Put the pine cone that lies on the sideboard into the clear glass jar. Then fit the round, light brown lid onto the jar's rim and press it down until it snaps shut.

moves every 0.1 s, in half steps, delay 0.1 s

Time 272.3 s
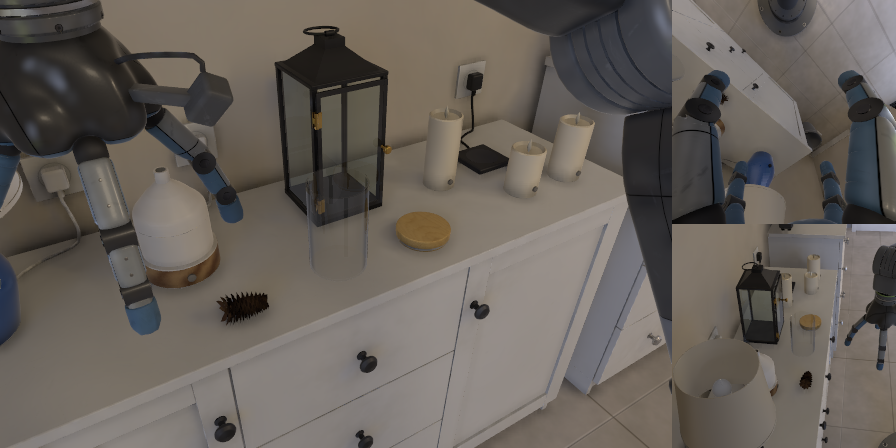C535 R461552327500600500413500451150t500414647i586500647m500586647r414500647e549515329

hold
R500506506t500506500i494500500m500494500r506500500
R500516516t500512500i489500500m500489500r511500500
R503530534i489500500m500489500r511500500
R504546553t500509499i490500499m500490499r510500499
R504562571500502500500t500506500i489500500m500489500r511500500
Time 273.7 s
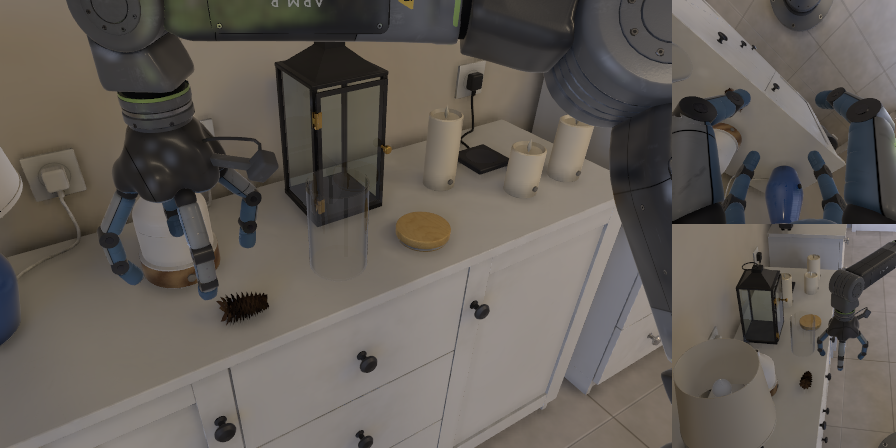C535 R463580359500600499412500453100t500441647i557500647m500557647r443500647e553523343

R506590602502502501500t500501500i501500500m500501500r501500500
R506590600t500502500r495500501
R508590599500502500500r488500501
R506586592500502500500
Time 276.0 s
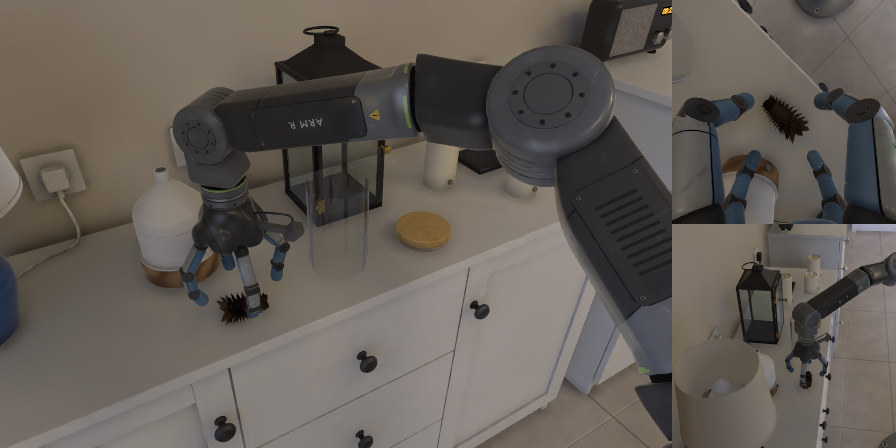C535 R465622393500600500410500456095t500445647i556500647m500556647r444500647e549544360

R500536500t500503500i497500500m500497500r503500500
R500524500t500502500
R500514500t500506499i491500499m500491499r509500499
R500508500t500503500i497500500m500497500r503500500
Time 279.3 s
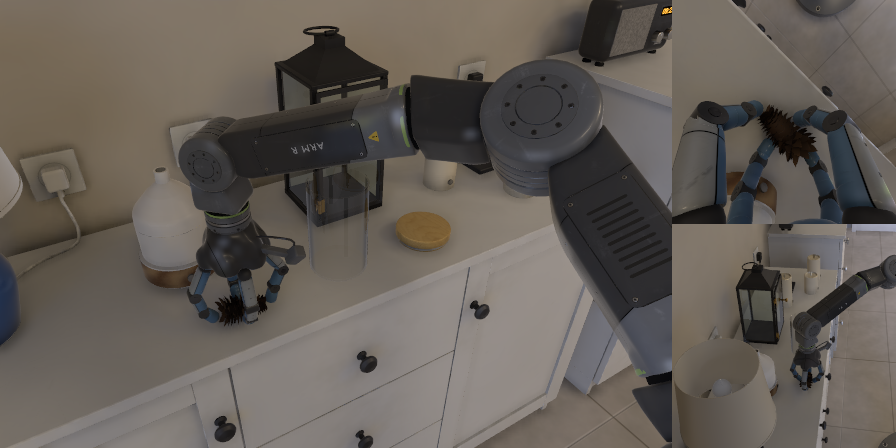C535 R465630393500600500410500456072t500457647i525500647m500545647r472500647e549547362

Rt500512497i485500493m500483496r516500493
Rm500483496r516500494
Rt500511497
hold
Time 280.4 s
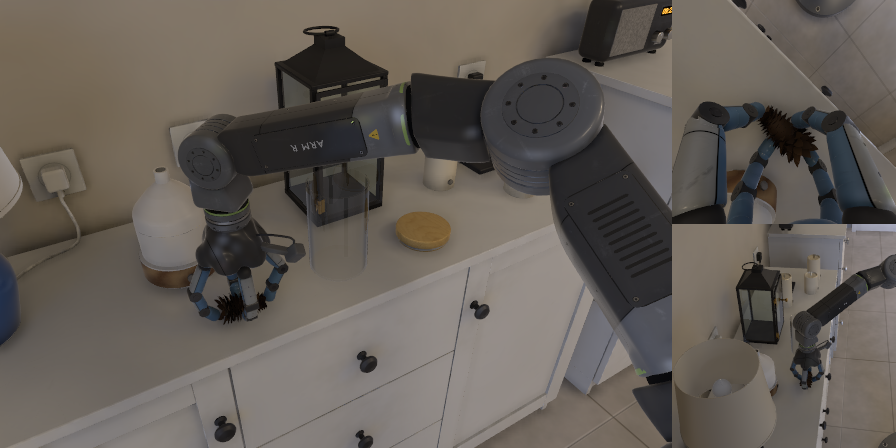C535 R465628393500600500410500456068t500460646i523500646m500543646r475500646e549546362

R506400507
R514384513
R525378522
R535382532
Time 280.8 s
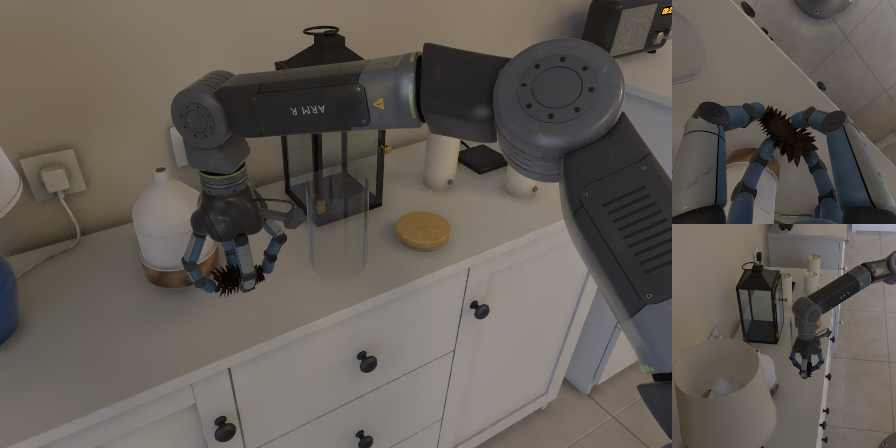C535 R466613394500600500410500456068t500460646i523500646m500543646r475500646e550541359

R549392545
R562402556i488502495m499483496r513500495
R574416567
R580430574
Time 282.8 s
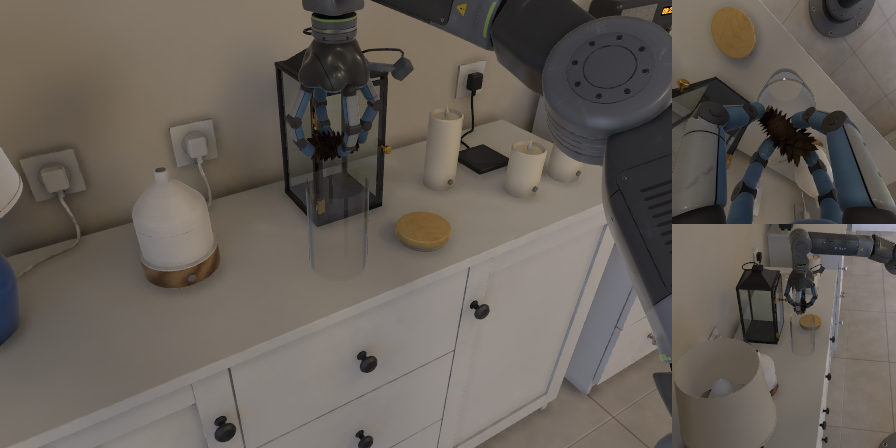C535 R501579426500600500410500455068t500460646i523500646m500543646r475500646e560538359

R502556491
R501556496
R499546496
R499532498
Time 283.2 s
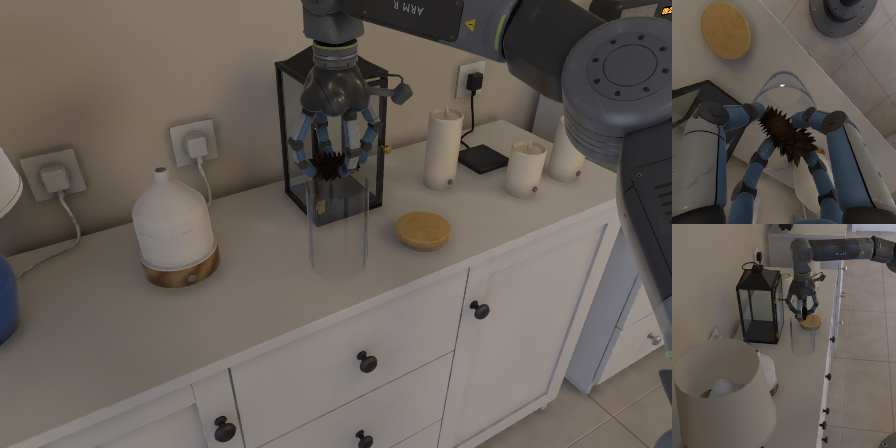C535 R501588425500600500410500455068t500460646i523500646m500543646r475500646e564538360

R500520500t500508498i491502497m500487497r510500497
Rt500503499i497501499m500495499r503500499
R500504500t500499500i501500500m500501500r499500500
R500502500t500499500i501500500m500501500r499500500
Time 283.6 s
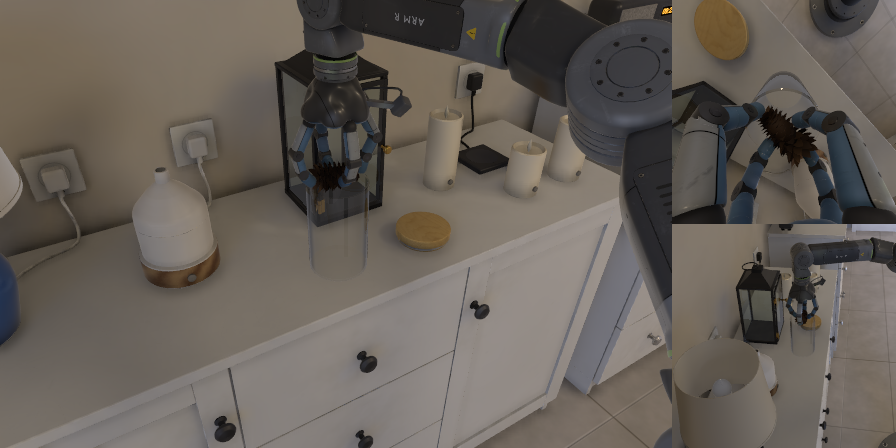C535 R501592425500600500410500455069t500459646i524500646m500544646r474500646e566539361

Rt500498500i502500500m500502500r498500500
Rt500498500i502500500m500502500r498500500
Rt500494500i507500500m500505500r493500500
Rt500491500i517500500m500508500r483500500
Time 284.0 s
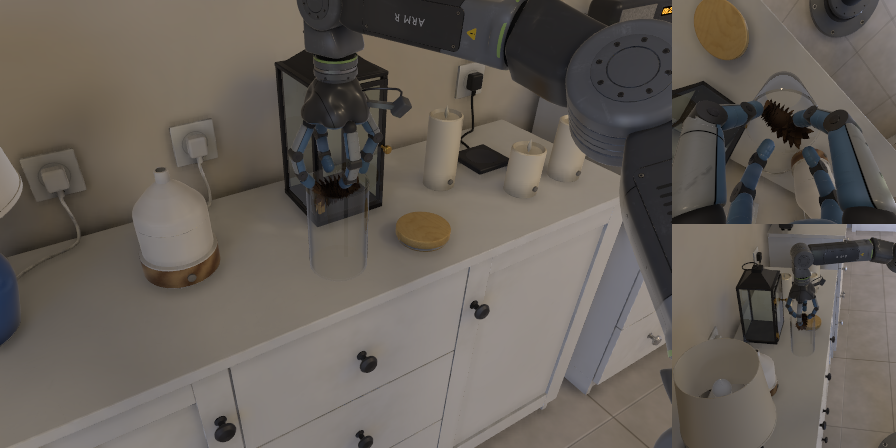C535 R501592425500600500410500455073t500457646i526500646m500546646r472500646e566539361

Rt500494500i521500500m500506500r482500500
Rt500498500m500502500
Rt500502500i510500500m500498500r492500500
Rm500497500
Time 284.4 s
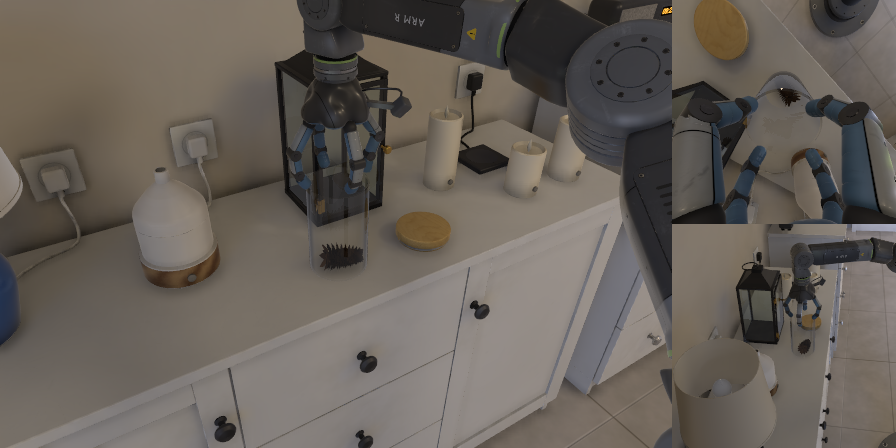C535 R501592425500600500410500455086t500450646i544500646m500552646r456500646e566539361

Rm500496500
hold
hold
hold
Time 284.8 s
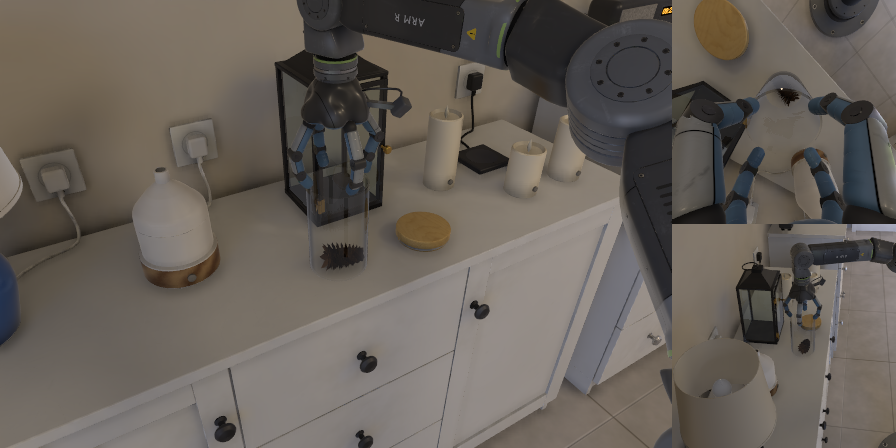C535 R501592425500600500410500455081t500452646i548500646m500548646r452500646e566539361

hold
hold
hold
R500486500t500496500i505500500m500504500r496500500
R505472503t500490500i510500500m500510500r490500500
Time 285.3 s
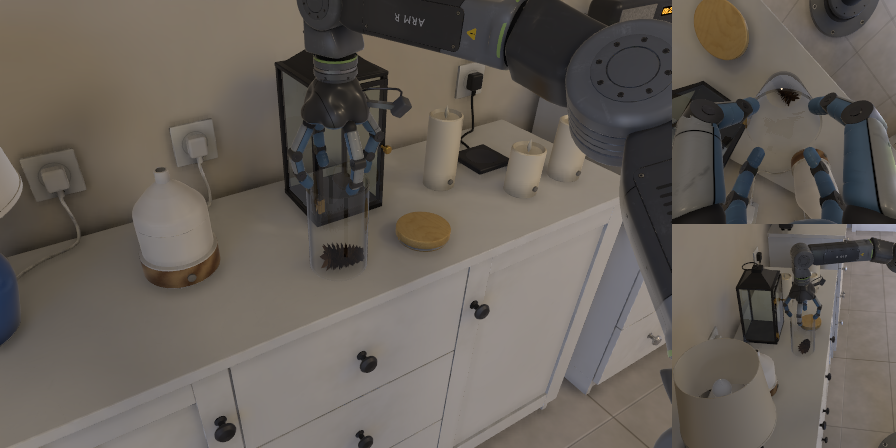C535 R501592425500600500410500455080t500452646i548500646m500548646r452500646e566539361

R523458510500502500500t500485500i515500500m500515500r485500500
R547454521500504500500t500484500i516500500m500517500r483500500
R577462533500506500500m500512500r488500500
R599474544500508500500
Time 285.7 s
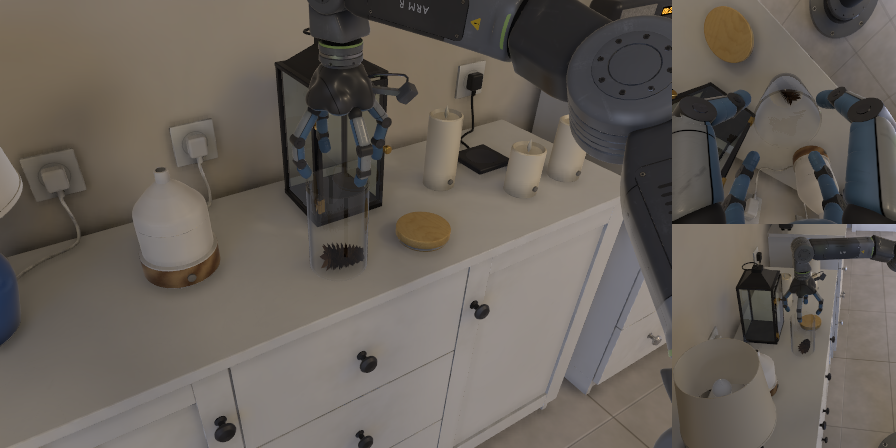C535 R504586426500600500410500456107t500438646i561500647m500561647r439500647e566538360

R613490551500510500500
R618500554500512500500
R618508556500514500500
R614516557500514500500
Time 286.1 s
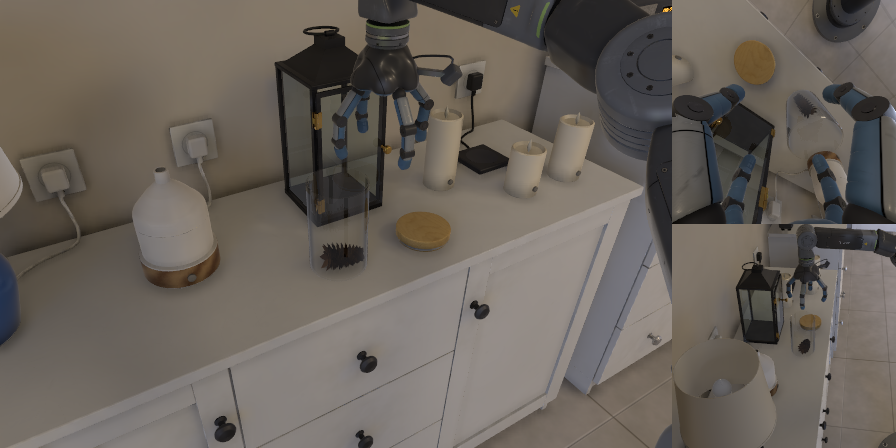C535 R521583434500600500408500461119t500433646i567500646m500567647r433500647e573537360

R594540552500514500500
R568568546499512498500
R537596532499510498500
R517612518500508500500
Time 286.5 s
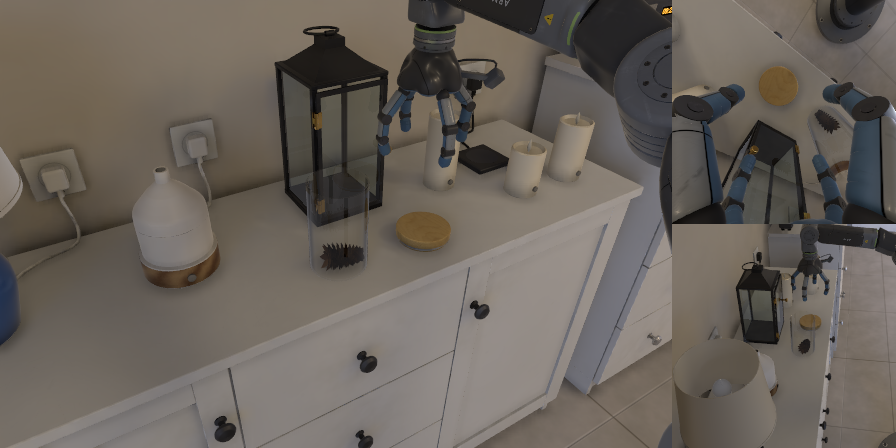C535 R537589443500600500405500468119t500432646i567500646m500567647r433500647e579541362

R506614507
R501604502
R500584500
R498566501
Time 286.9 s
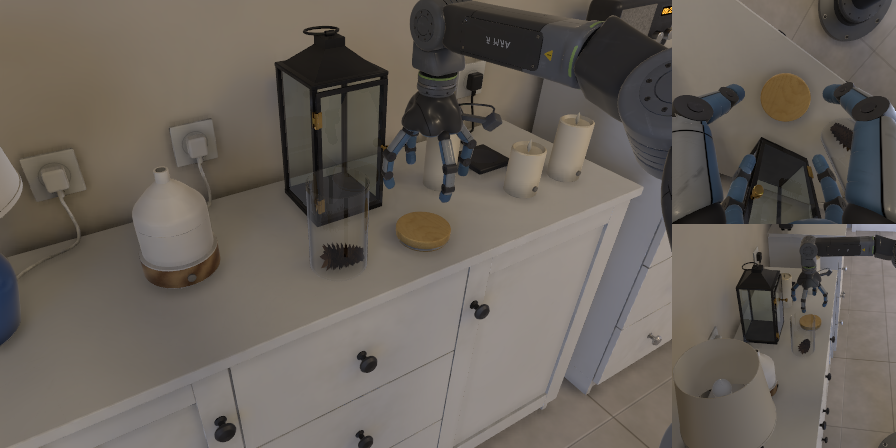C535 R540607445500600500404500472119t500432646i567500646m500567647r433500647e583545365

R500546500
R500528500
R500516500
hold
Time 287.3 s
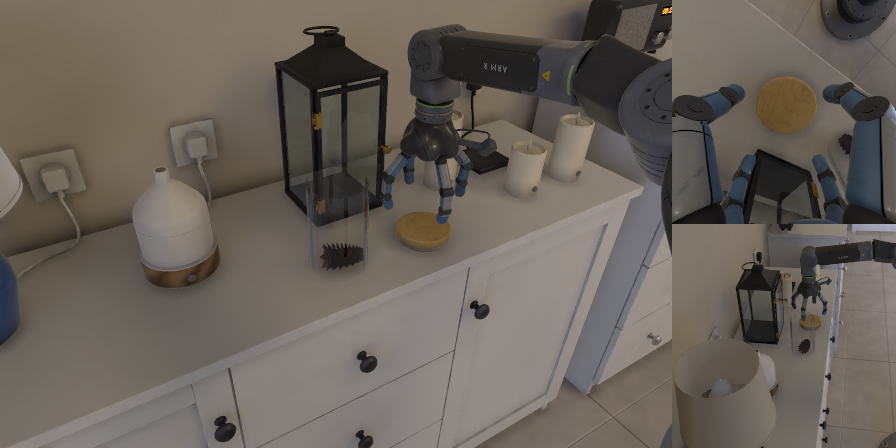C535 R540616445500600500404500472119t500432646i567500646m500567647r433500647e585548366

R500504500
hold
hold
hold
R499510498
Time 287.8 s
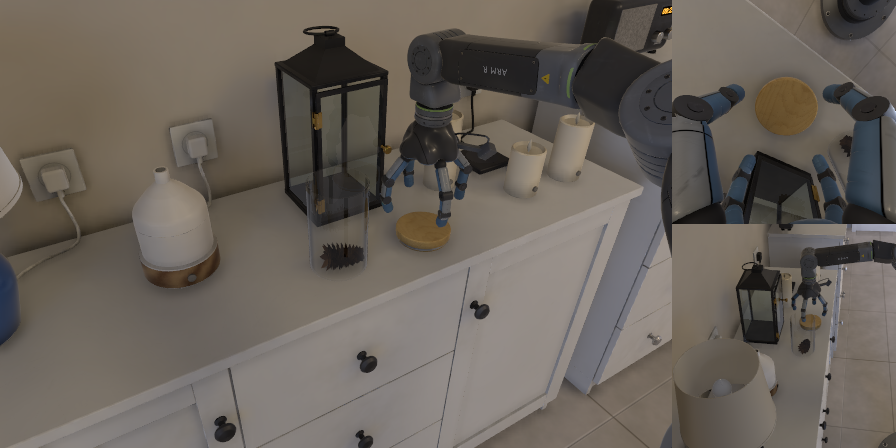C535 R540617445500600500404500472119t500432646i567500646m500567647r433500647e585548366

R500520494
R500536492
R500548492e516514504
R500554492
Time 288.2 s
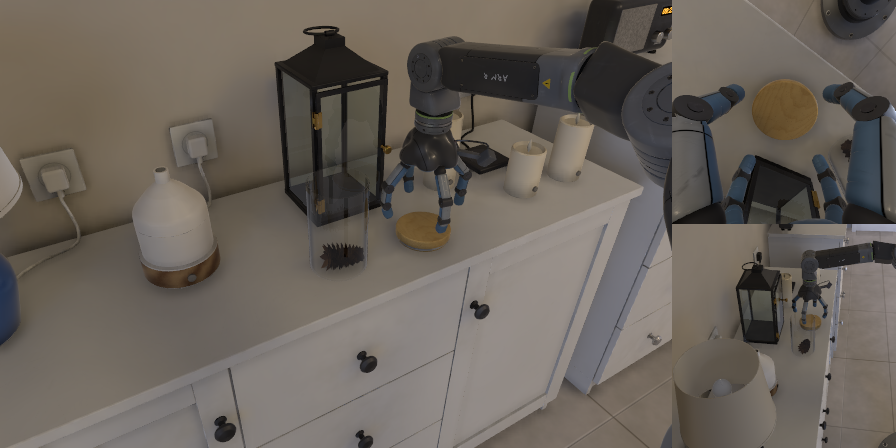C535 R539621444500600500404500472119t500432646i567500646m500567647r433500647e586548366

R500554494
R501544496
R499536498t500505500i496500500m500498500r503500500
R500524500t500507500i494500500m500495500r505500500
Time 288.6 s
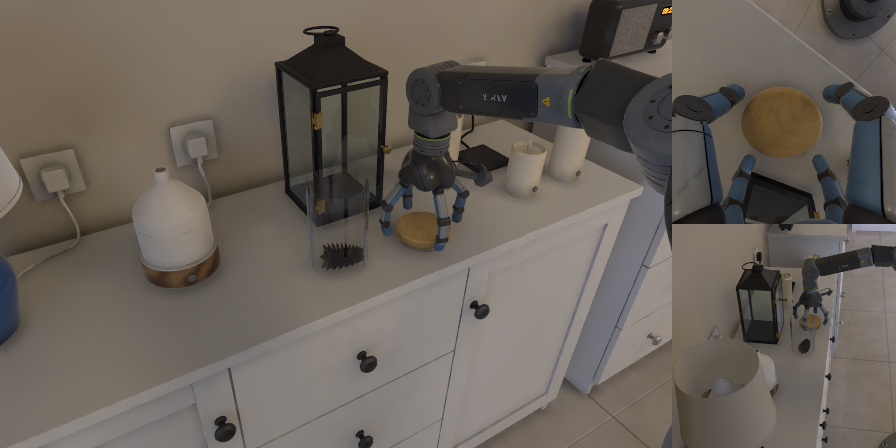C535 R539629443500600500404500472119t500432646i567500646m500567647r433500647e587551367

R500514500
Rt500503500i494500500m500495500r505500500
Ri494500500m500495500r505500500
Ri494500500m500495500r505500500
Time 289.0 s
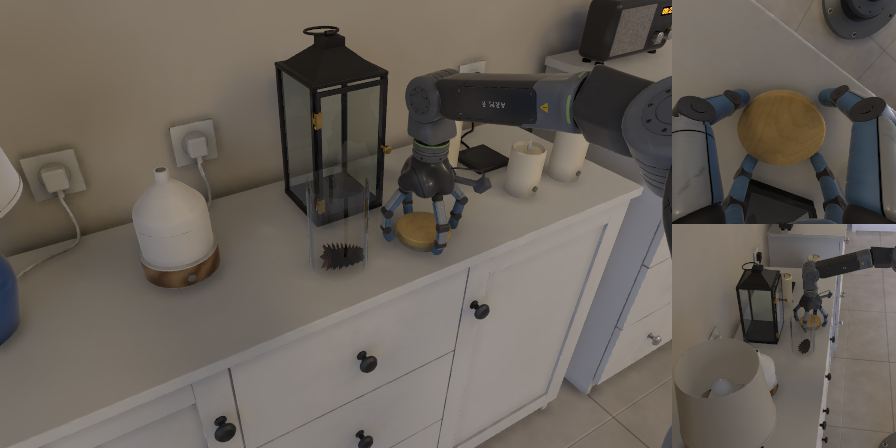C535 R540632443500600500404500472107t500439646i560500646m500562647r438500647e588552367

Rt500502500i494500500m500495500r505500500
Rt500503500i495500500m500495500r505500500
Rt500504500i495500500m500495500r505500500
Rt500504500i499500500m500495500r501500500
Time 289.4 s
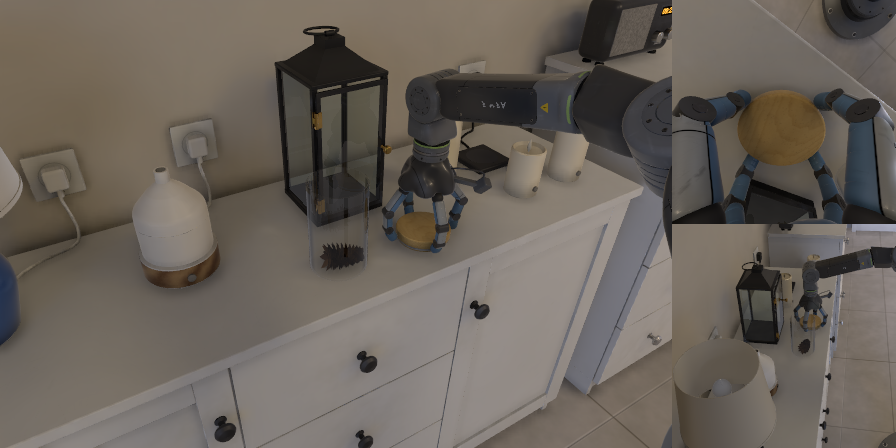C535 R540632443500600500404500472100t500441646i555500646m500557647r443500647e588552367

Rt500499500m500495500
Rm500495500
Rt500506500i492500500m500493499r508500500
Rt500519499i475500497m500477496r525500497
Rt500529495i461500490m500463490r540500491
Rt500531494i458500487m500459487r543500488
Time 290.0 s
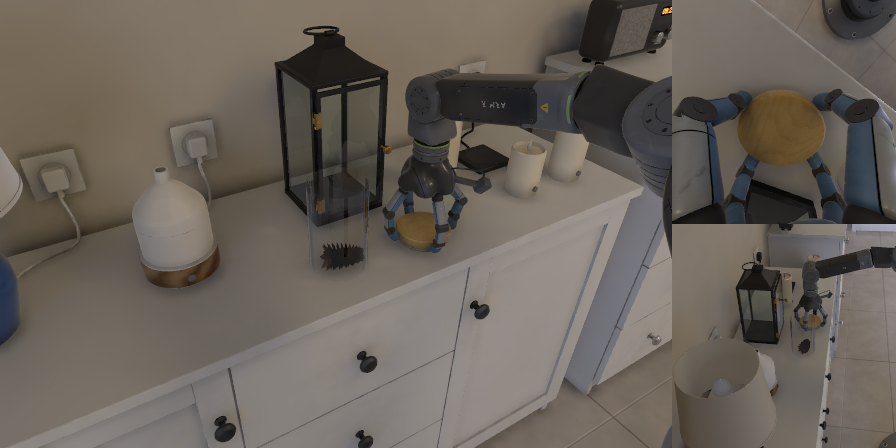C535 R540632443500600500404500472093t500443647i553500646m500552646r444500647e588552367

Rm500459487
R500494500
R500480500
R501456502
R501430502
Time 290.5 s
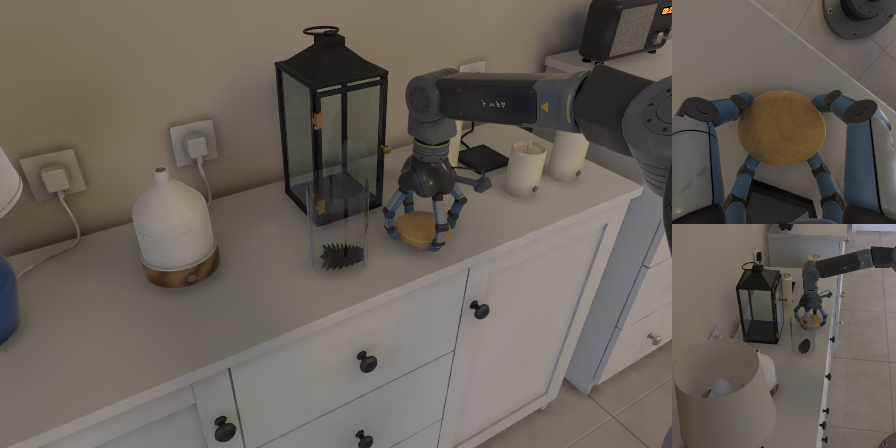C535 R540631443500600500404500472091t500444646i552500646m500552646r445500647e588552367

R500404500
R498384499
R493370498
R488366495
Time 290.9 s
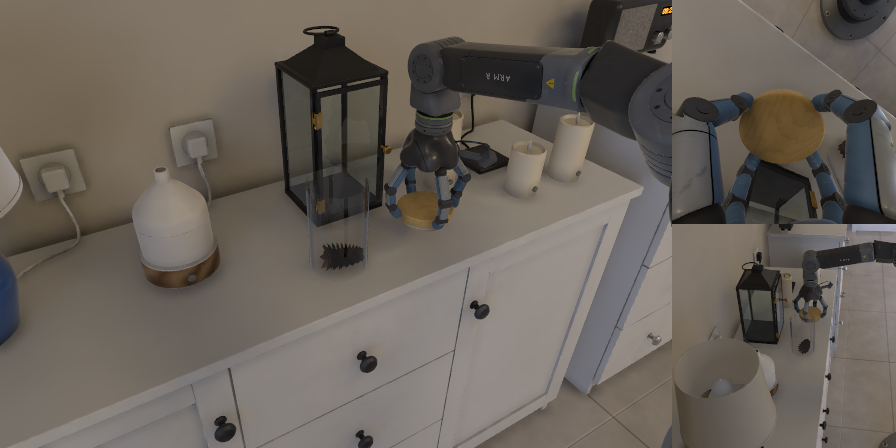C535 R539617443499600500404500472091t500444646i552500646m500552646r445500647e586547365

R474368486
R457374478
R436390469
R415410460
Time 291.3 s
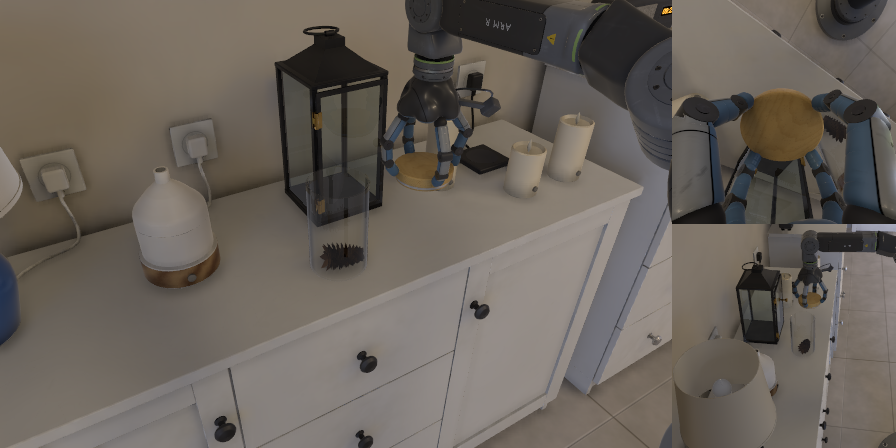C535 R536595442499600500404499472091t500444646i552500646m500552646r445500647e581541362

R398436450
R386460445i459501487r542501488
R386476445
R394488450
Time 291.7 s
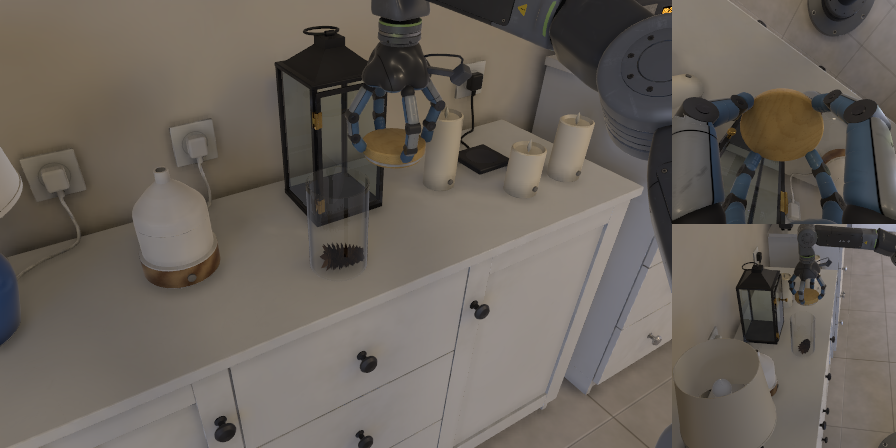C535 R521583434500600500404500472091t500444646i552500646m500552646r445500647e572537360

R412496457
R429504465
R450508476
R469512485
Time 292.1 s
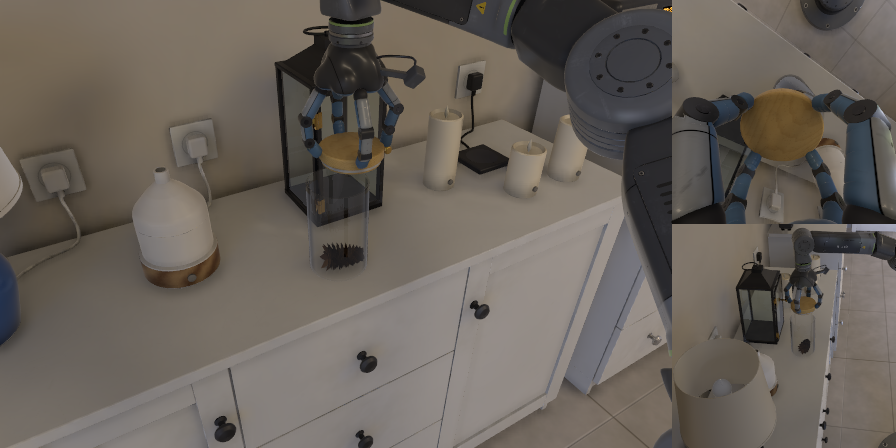C535 R506581427500600500404500472091t500444646i552500646m500552646r445501647e564536359

R486512493
R495510497i459502487
hold
hold
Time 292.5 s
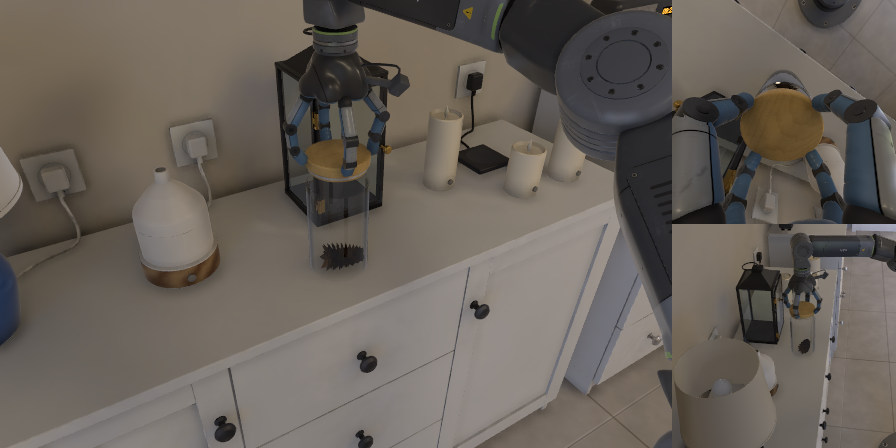C535 R501583425500600500404500472091t500444646i552500646m500552646r445501647e562536359

hold
hold
R500506500e505506505
R499514498
R499520498
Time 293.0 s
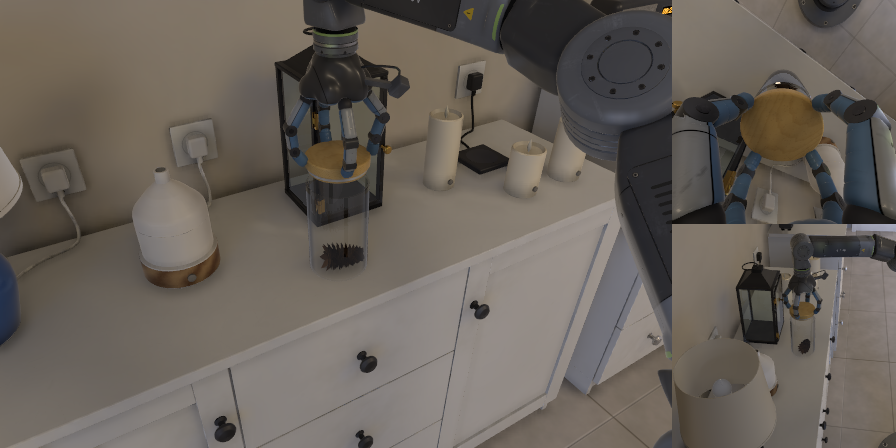C535 R501583425500600500404500472091t500445646i552500646m500552646r445501647e563537359

R499520498
R500522500
R500522500
R500518500
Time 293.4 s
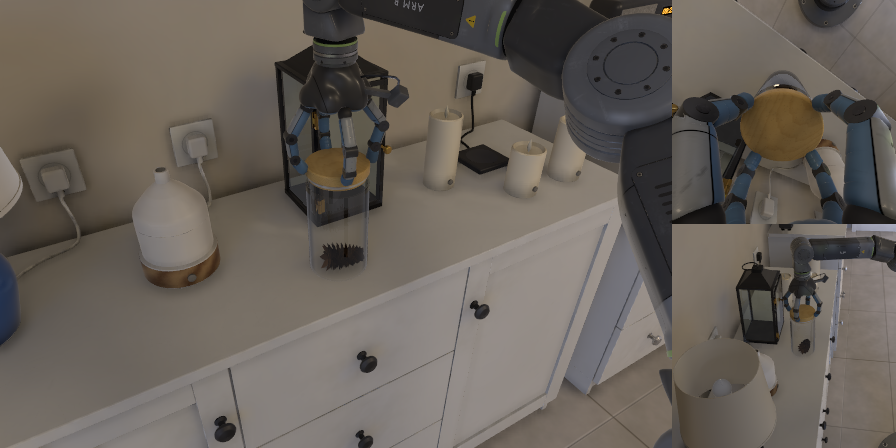C535 R501587424500600500404500472091t500445646i552500646m500552646r445501647e564537360

R500514500
R500512500i459503487r542501488
R500510500
R500510500
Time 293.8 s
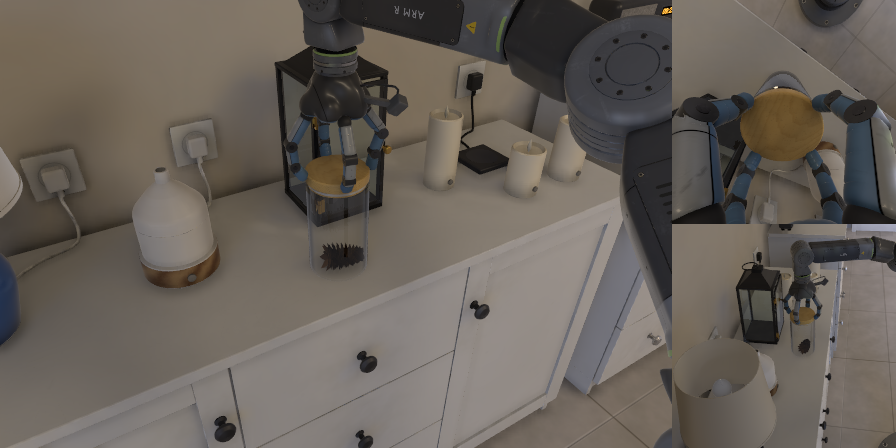C535 R501590424500600500404500472091t500445646i552500646m500552646r445501647e565538360

R500510500
R500510500
R500510500
R500514500
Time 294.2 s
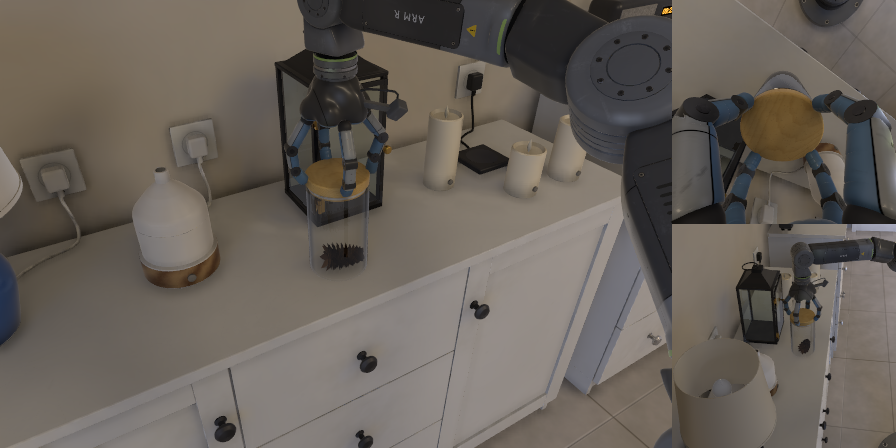C535 R501591424500600500404500472091t500445646i552501646m500552646r445501646e566538360

R500520500
R500524500
R500526500
Ri459499488m500459488r542499489
R500526500
hold
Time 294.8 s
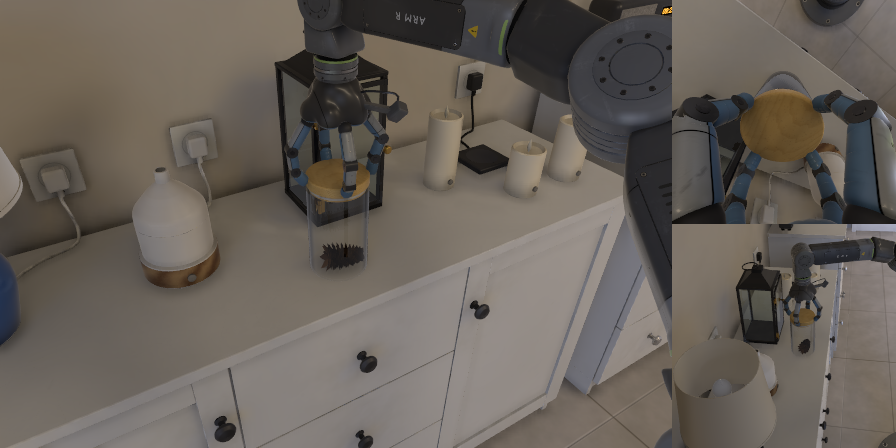C535 R501592424499600501404500472091t500445646i552500646m500552646r445500646e566538360

hold
R500514500
R500504500t500522497i468500493m500469493r532500494
R500502500t500508499i489500499m500489499r511500499
Rt500499500i500500501m500500501r499500500
Rt500499500i501500500m500501500r499500500
Rt500498500i501500500m500501500r499500500
Rt500498500i502500500m500502500r499500500
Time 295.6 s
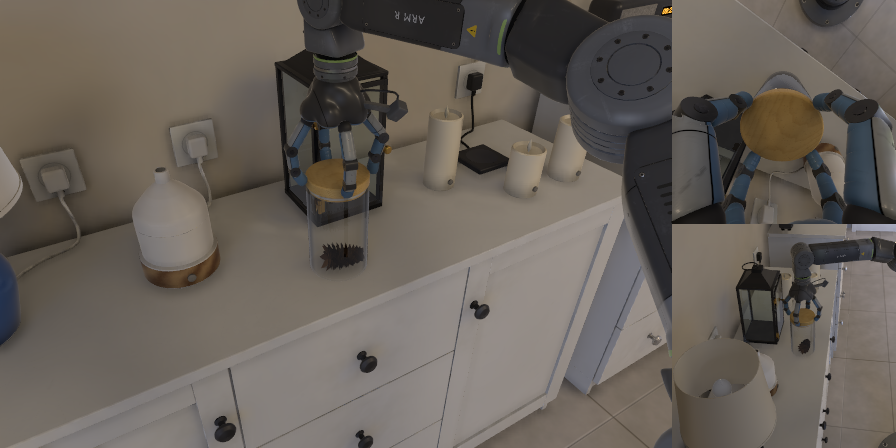C535 R501591424500600500404500472095t500442646i554500647m500554647r443500646e566538360

Rt500495500i507500500m500507500r495500500
Ri508500500m500508500r494500500
Rt500498500i506500500m500506500r496500500
Ri502500500r499500500
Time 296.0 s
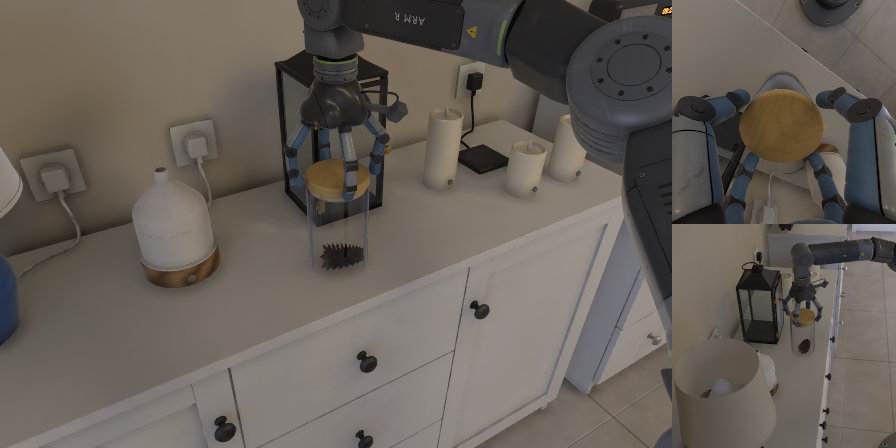C535 R501592424500600500404500472105t500438646i559500647m500559647r439500646e566538360

R500498500t500499500i502500500m500502500r499500500
R500488500t500496500i504500500m500505500r496500500
R500474500
R500454500m500503500r497500500
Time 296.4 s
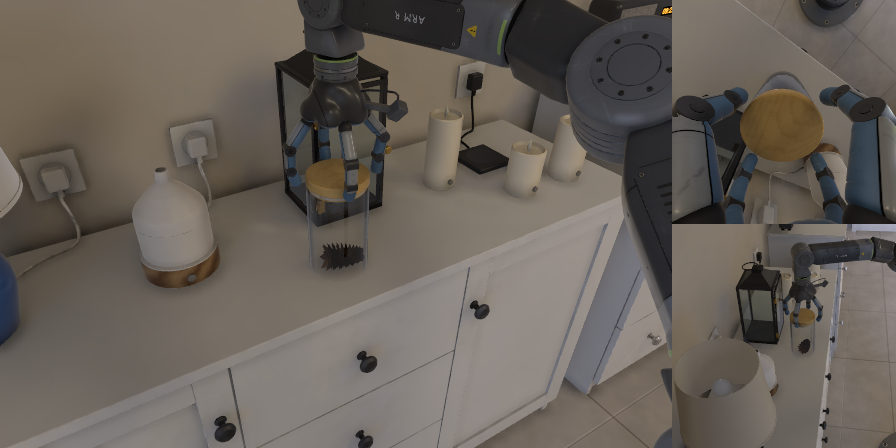C535 R501591424500600500404500472112t500436646i564500647m500564647r436500647e566538360

R498438501
R500426500
R498422501
R500426500
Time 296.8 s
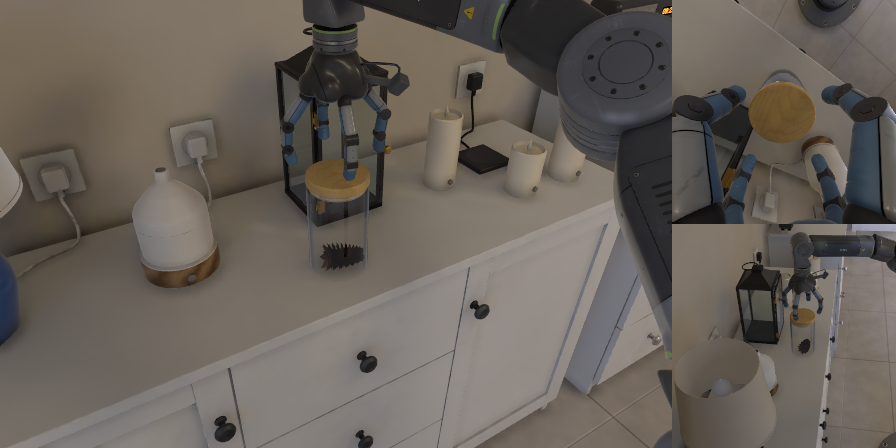C535 R501581425499600500404499472116t500434646i565500647m500566647r434500647e563537359

R500438500
R500454500
R500470500
R500484500
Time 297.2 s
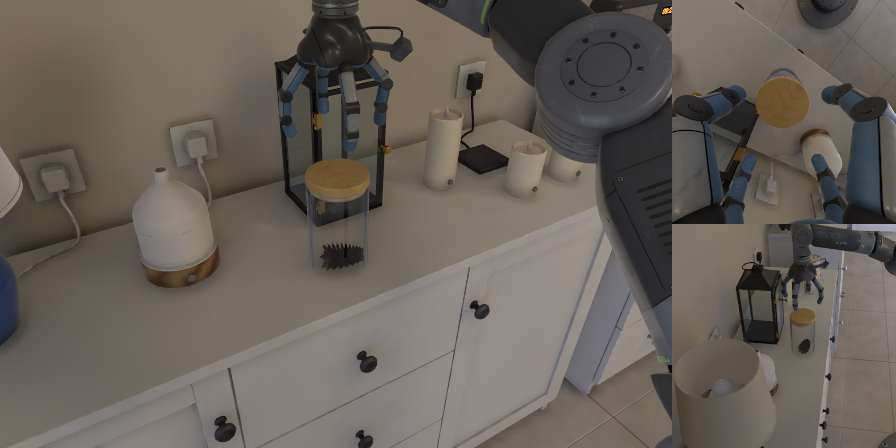C535 R501571425499600500404499472116t500434646i565500647m500566647r434500647e557536358

hold
hold
R500500500
hold
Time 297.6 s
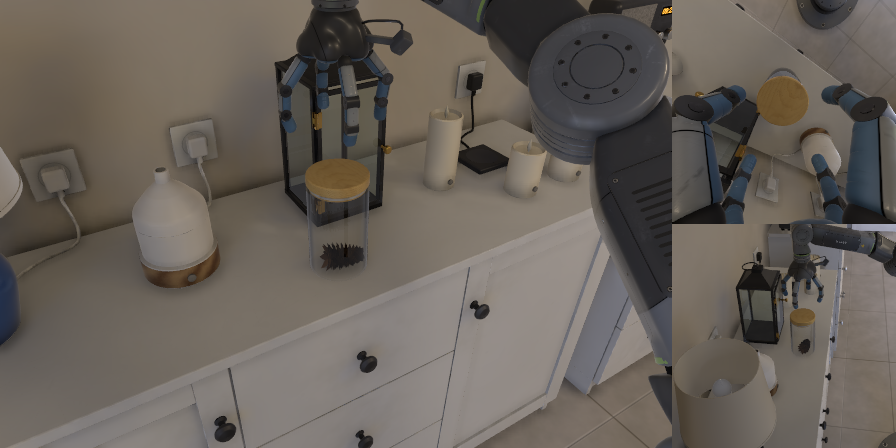C535 R501569424500600500404499472116t500434646i565500647m500566647r434500647e556537358

hold
hold
hold
hold
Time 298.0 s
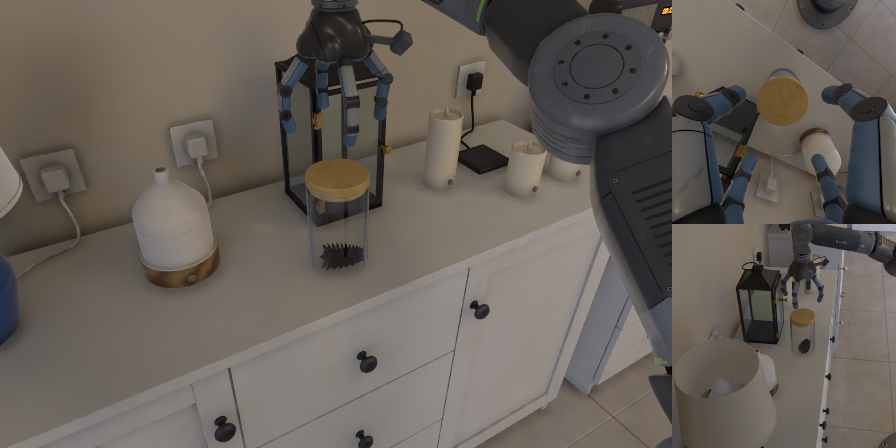C535 R501569424500600500404500472116t500434646i565500647m500566647r434500647e556537358

hold
hold
hold
hold
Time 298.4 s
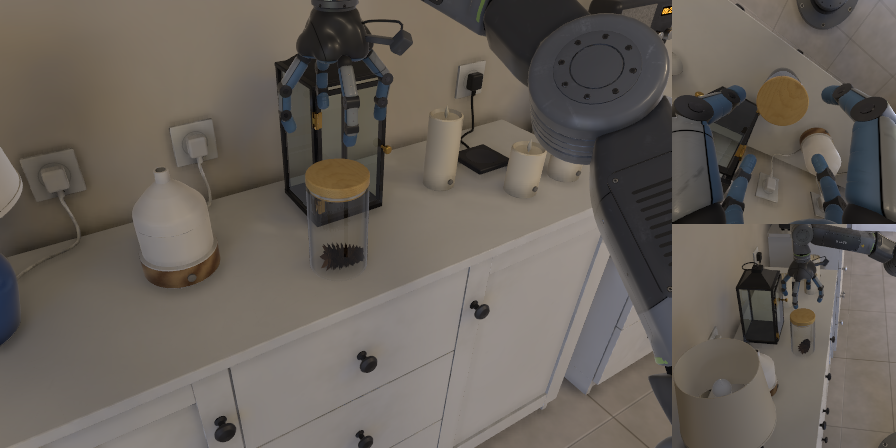C535 R501569424500600500404500472116t500434646i565500647m500566647r434500647e556537358

done
